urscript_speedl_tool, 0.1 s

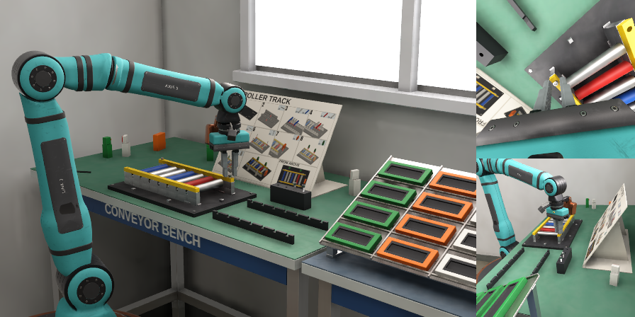R -29 608 2162, 0 100 0, -94 0 -33, 18. Base. Camera 1508, 0 25 97, 100 1 0

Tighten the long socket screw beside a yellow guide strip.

speedl(in_tool([0.000, 0.000, 0.000, 0.01, 0.02, -2.07]), a=5)
rq_move(214)
set_base([0.000, 0.000, 0.00])
